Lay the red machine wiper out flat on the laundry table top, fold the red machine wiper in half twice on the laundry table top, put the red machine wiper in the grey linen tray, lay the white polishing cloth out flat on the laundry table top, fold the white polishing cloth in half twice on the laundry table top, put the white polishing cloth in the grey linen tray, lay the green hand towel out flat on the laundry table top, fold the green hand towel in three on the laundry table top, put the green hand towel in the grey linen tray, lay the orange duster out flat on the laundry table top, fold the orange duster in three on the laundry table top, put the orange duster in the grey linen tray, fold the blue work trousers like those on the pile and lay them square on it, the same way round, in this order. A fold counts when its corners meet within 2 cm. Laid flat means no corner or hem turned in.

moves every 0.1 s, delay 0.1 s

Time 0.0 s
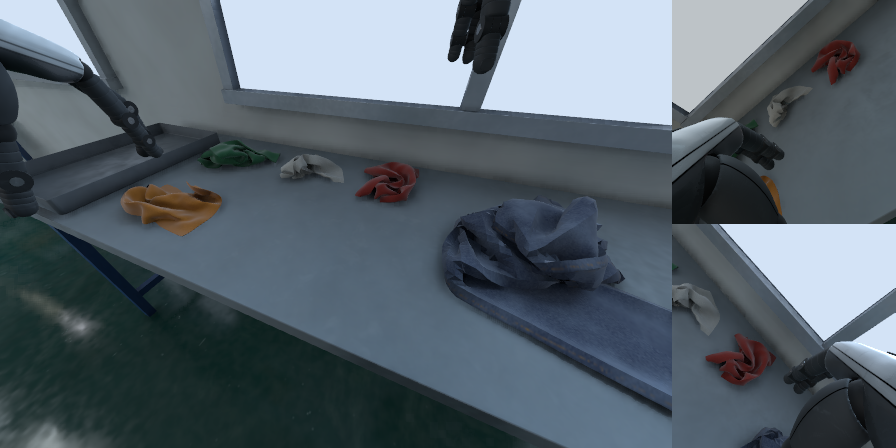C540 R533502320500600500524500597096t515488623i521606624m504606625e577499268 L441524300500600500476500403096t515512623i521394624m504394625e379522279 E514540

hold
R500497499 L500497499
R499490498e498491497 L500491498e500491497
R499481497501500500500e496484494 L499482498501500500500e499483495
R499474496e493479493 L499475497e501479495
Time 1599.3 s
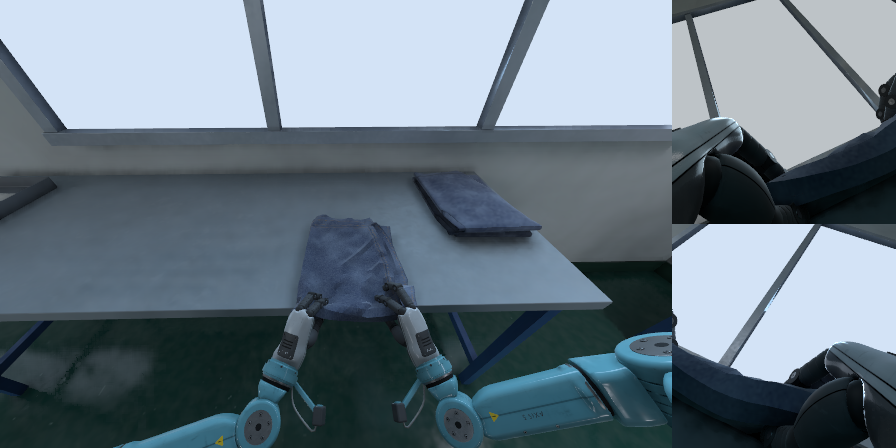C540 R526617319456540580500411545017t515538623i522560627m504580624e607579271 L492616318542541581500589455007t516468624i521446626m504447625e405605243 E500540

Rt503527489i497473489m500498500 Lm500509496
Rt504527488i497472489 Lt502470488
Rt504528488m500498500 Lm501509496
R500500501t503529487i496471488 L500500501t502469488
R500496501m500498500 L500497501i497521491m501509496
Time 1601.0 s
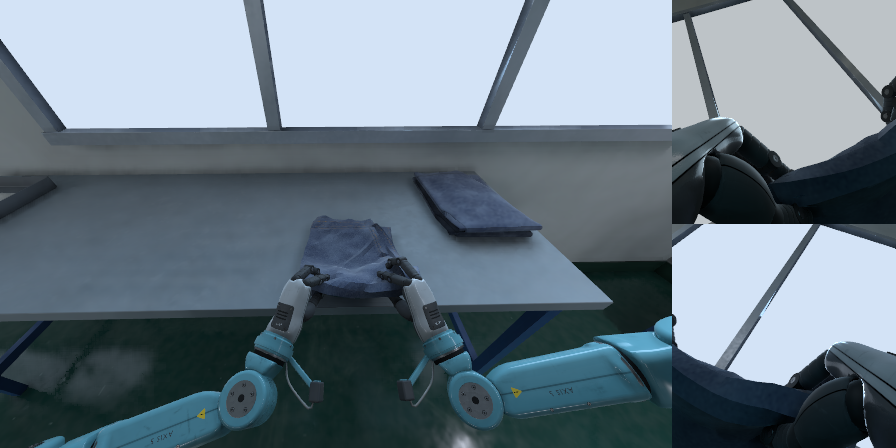C540 R526596323456543579500412548014t515537625i524558628m504575624e613567272 L492595323542543580500588452006t517470625i523448626m504449625e403602249 E500540

R501473509496500500500i494470487m500499500e508481500 L501472510496500500500i496522490
R500474510495500500500e507482501 L500472511495500500500
R500476509496500500500t503532486e506483501 L499475510495500500500i497523489
R500485505 L499485505
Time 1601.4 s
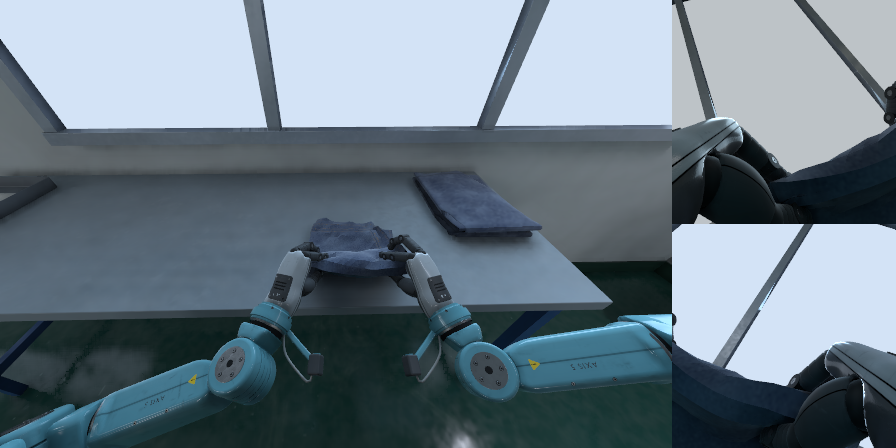C540 R527586327456548576500416554014t515536625i523558628m504574624e616560273 L492584327542549576500584446006t516470626i521449626m503450625e403599257 E500540

hold
R501499499500500500500t504534485 L500498500
L500499500
Rm500499500
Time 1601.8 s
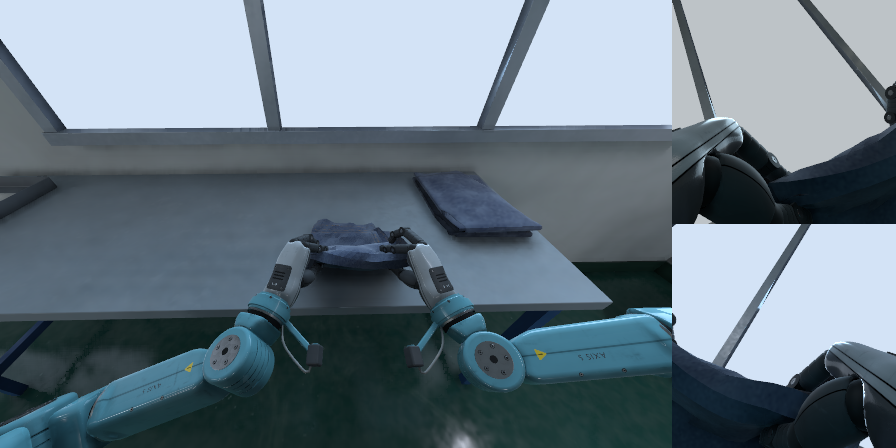C540 R527584328456549576501416554014t515536625i523558628m504574624e616559273 L492583327542549576500584446006t516470626i521448626m503450625e403599258 E500540

hold
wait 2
R500491505497500500500 L499490505497500500500
R499482511494499500500 L498481510494500500500
R499477513493499500500 L499477512493500501500
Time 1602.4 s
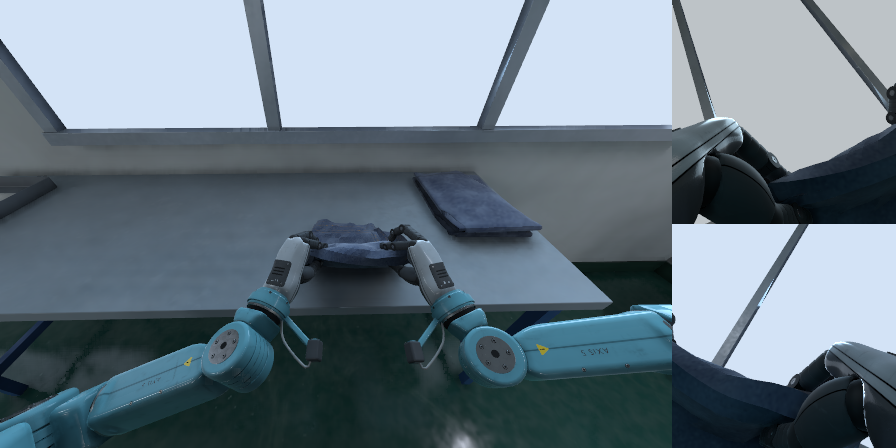C540 R527582329456551574501418557014t515536625i523558628m504573624e617558273 L492580329542551575500583444006t516470626i521448626m503450625e403598259 E500540

R500477513493500500500 L500478512493499501500
R500477513494500500500e502478503 L501477512493499500500
R500478513494499500500t504535485e501477503 L501477513493500500500
R500478513493499500500 L500477513493500500500
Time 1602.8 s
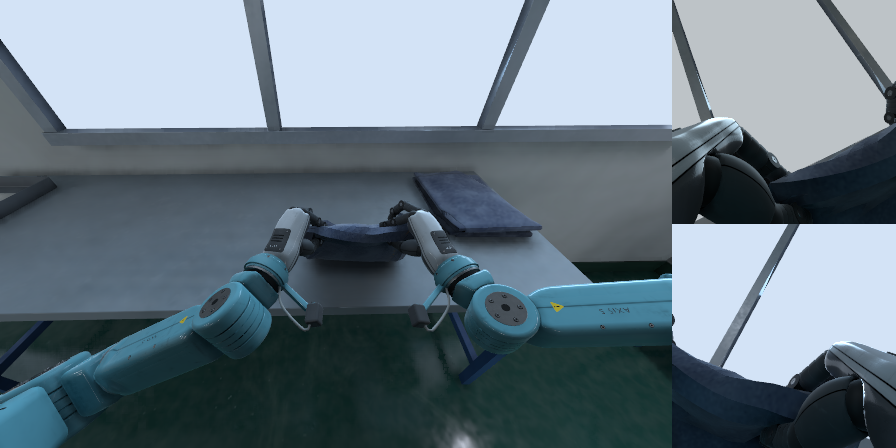C540 R526572335455559568500425566014t515537625i523558628m504573624e618547274 L492570335541560569500575434006t516470626i521448626m503450625e407591271 E500540

R500477512493500500500 L500477514493500500500e505479524
R500476514493500500500m500499500 L499477515493500500500
R500477516492499500500 L499477516492500501500
R500477519492499500500 L499476518491499501500
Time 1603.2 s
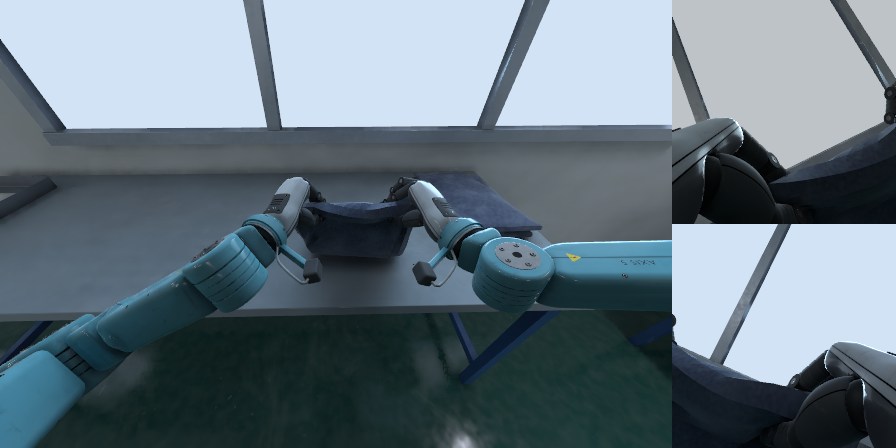C540 R526564340455565561500431573013t515537626i523558628m504572624e618540275 L492563340541566563500569428006t516470626i521448626m503450625e408585279 E500540

R501476519492499500500 L499476519492499500500
R501476518492499500500 L499476519492499500500
R501477518492499500500e493475502 L499476518492499500500
R501476519492500500500e493474502 L499475517492499500500
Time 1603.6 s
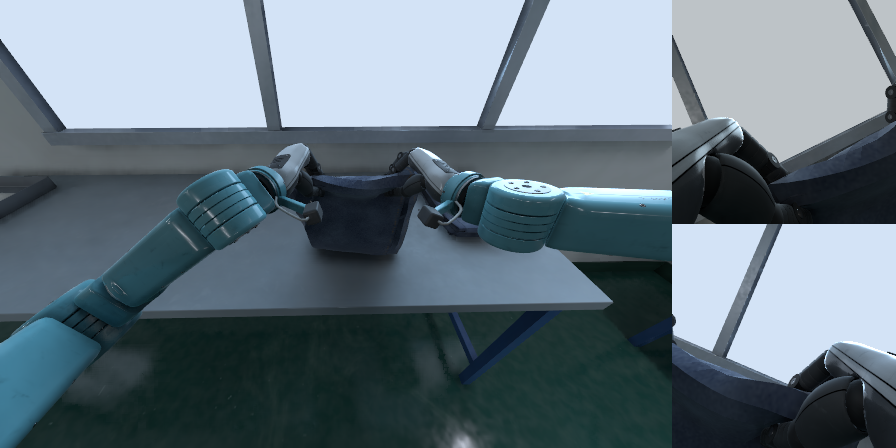C540 R526555348454572552500441581013t515537626i523558628m504572624e617531275 L492553348540574555501559419006t516470626i521449626m503450625e413576287 E500540

R501476518493500500500e492476503 L499476517492500500500
R500477515494499500500e492479502 L500477515494500500500e506486509
R500480513496499500500e492482502 L500479513496499500500e508479510
R500481512497499500500 L500480511496499500500
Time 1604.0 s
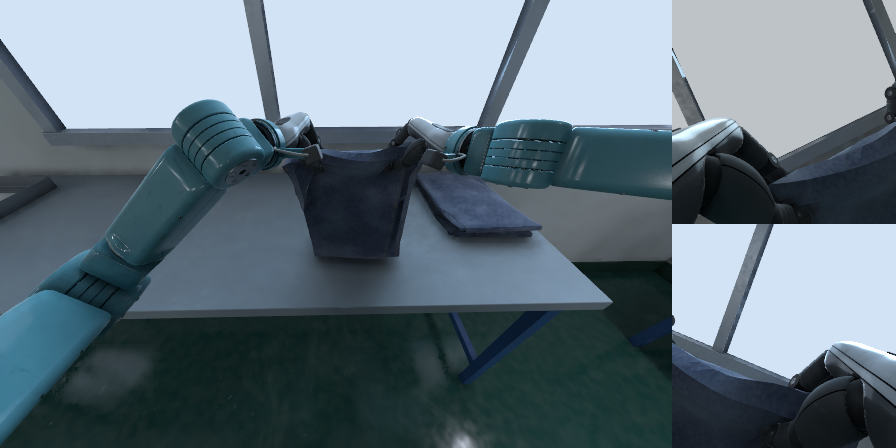C540 R526546355453577544499450586013t514537626i523558628m504572624e613522276 L492545354540579547501551414006t516470626i521449626m503450625e417566293 E500540

R500482512497499499500t504535484 L499480511496499500500t503464485
R500481512497499499500 L500481512497499500500
R500481512497499500500 L500481512497499500500
R500481511497499500500 L500481512497499500500
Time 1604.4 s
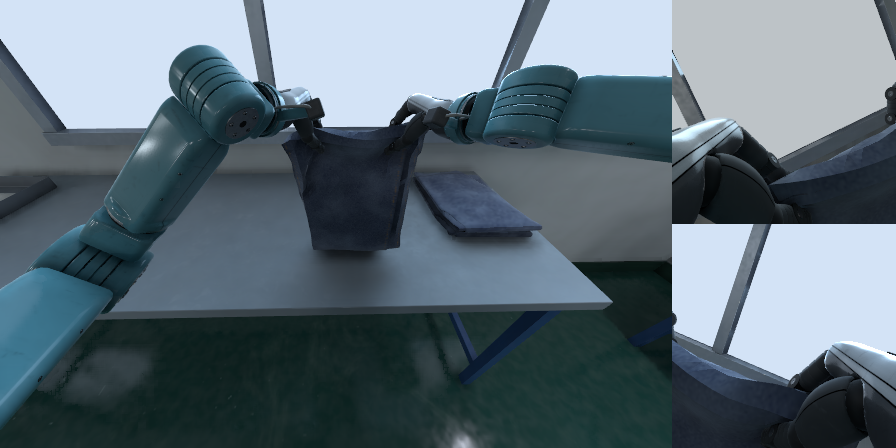C540 R526539360453579540498454589013t514537626i523558628m504572624e610515277 L492537360539581543502546411006t516470626i521449626m503450625e421558297 E500540

R500481510497499500500 L500480511497499500500
R500478508 L500479508498499500500
R500476506 L500477506
R501476505500499500500e493488499 L500477505500499500500
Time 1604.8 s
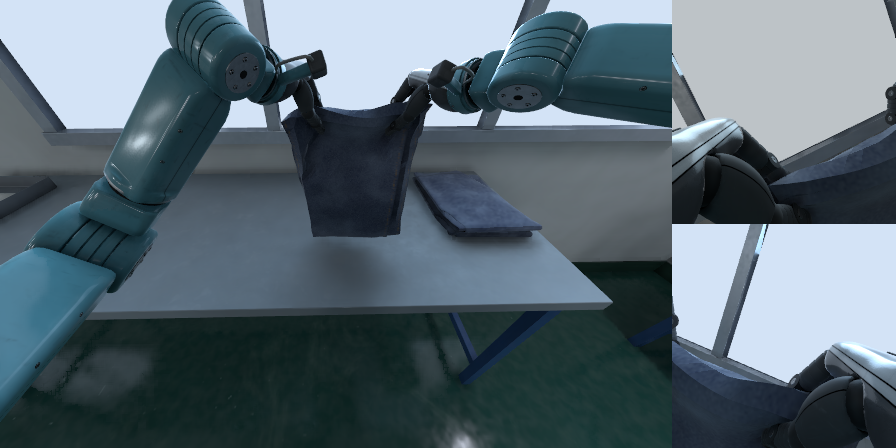C540 R526531364452580536497457590013t514537626i523558628m504572624e606510278 L492529364538583541503543410006t516470626i521449626m503450625e425550299 E500540

R501476505e493488499 L500477504
R501476506e493491500 L499477504
R501478506501499500500e493493501 L499478504500499500500
R501486504 L499486503
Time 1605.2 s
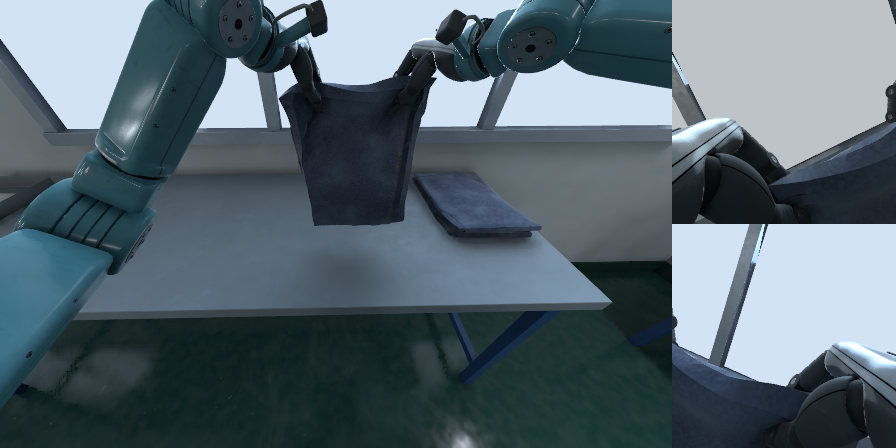C540 R526520367452580535496458590013t514537626i523558628m504572624e602506278 L492519366537583541504542409006t516470626i521449626m503450625e429541301 E500540

R500493501
R500498499
hold
hold
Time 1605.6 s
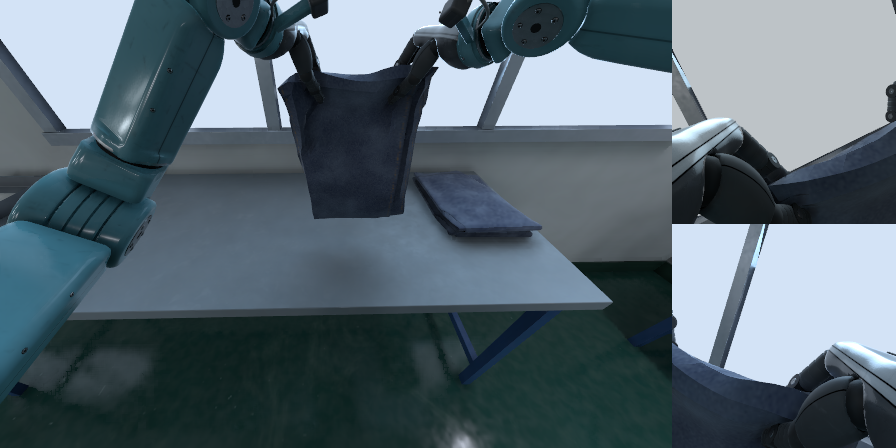C540 R526519368452580536496457590013t514537626i523558628m504572624e602505278 L491517367537583541505542410006t516470626i521449626m503450625e429540301 E500540

hold
hold
hold
hold
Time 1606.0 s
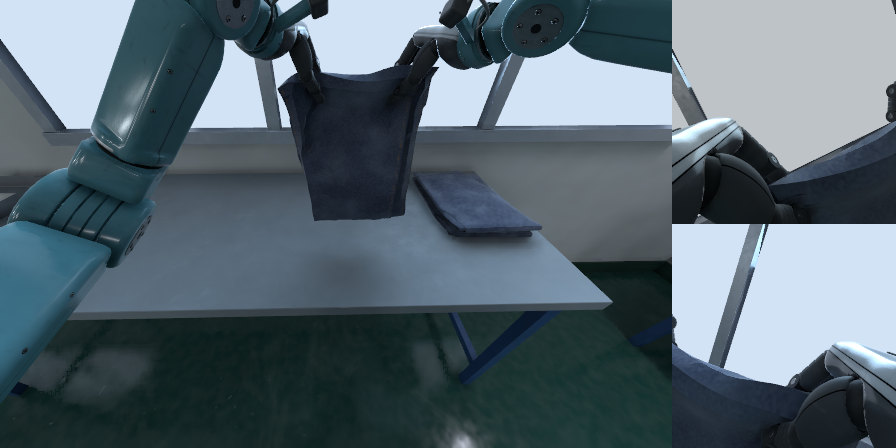C540 R526519368452580536496457590013t514537626i523558628m504572624e602505278 L491517367537583541505542410006t516470626i521449626m503450625e429540301 E500540

hold
hold
hold
hold
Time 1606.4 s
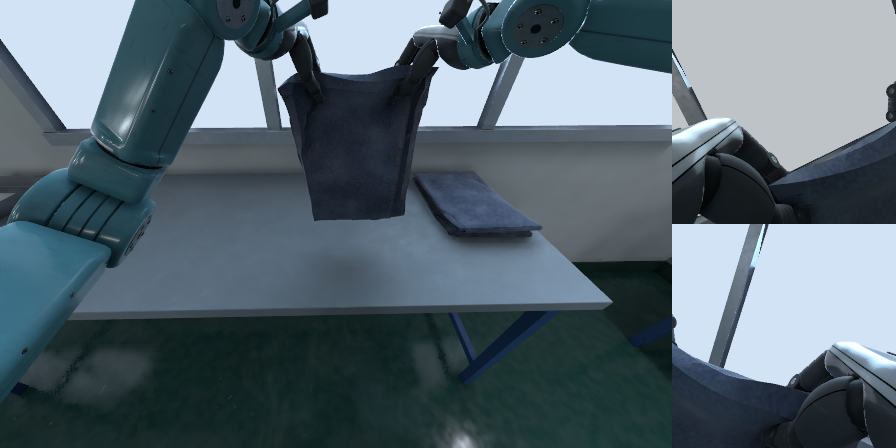C540 R526519368452580536496457590013t514537626i523558628m504572624e602505278 L491517367537583541505542410006t516470626i521449626m503450625e429540301 E500540

hold
hold
hold
hold
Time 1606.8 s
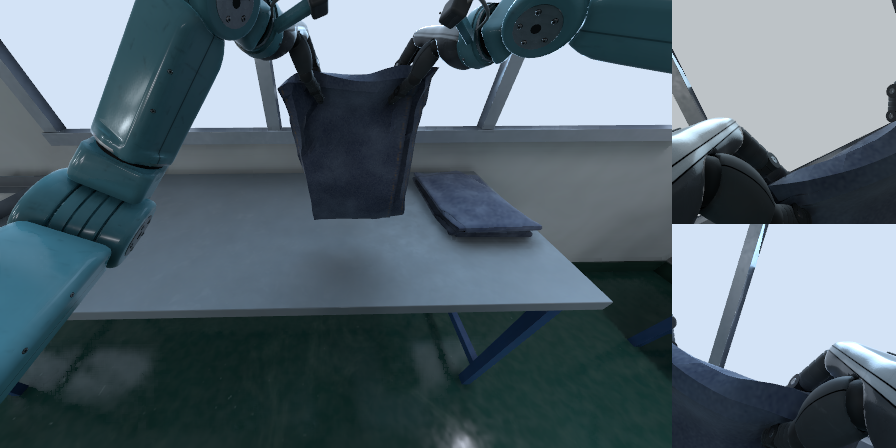C540 R526519368452580536496457590013t514537626i523558628m504572624e602505278 L491517367537583541505542410006t516470626i521449626m503450625e429540301 E500540

hold
hold
hold
B501499500
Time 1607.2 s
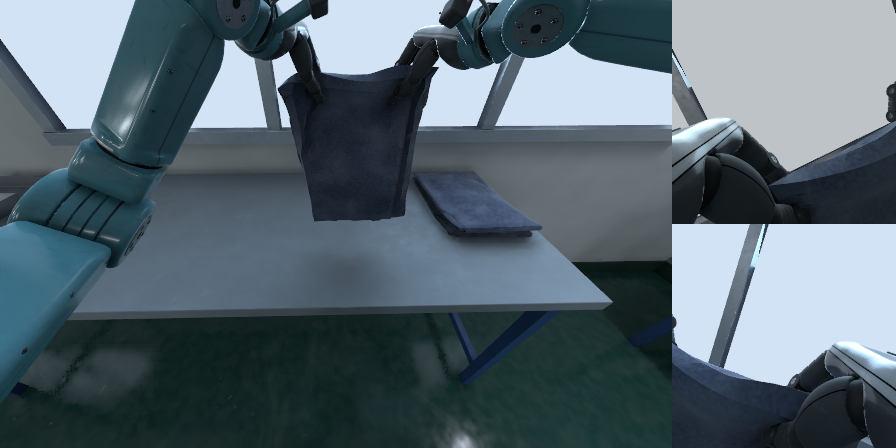C540 R526519368452580536496457590013t514537626i523558628m504572624e602505278 L491517367537583541505542410006t516470626i521449626m503450625e429540301 E500540

B503494500
B505487500
L502499500 B508479501
B512471501
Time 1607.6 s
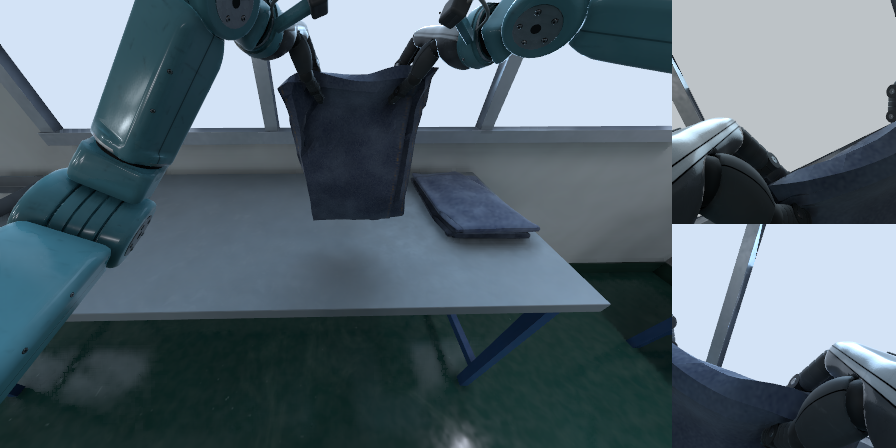C540 R526519368452580536496457590013t514537626i523558628m504572624e601505278 L491517367537583541505542410006t516470626i521449626m503450625e428540300 E500540

B515464501
L501500501500500500500 B517458501
L501499500 B518453501
B520448501
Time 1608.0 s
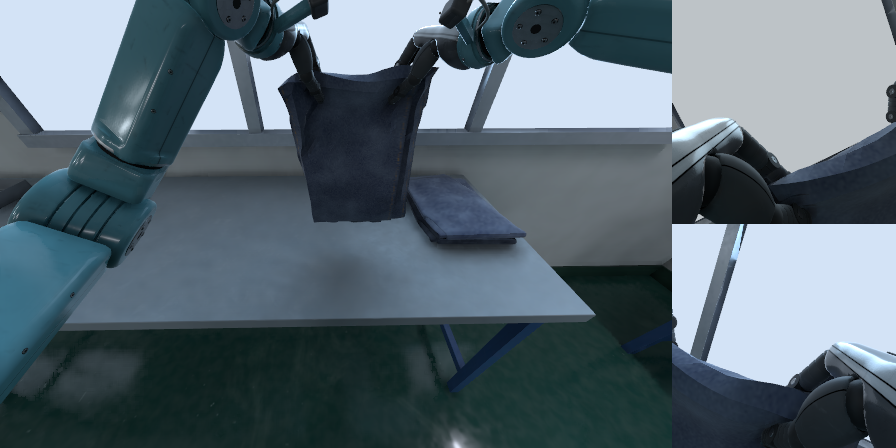C540 R526519368452580536496457590013t514537626i523558628m504572624e602505278 L492517367537583541505543410006t516470626i521449626m503450625e429540301 E500540

B522444501
B524440501
B525438502
B526436502
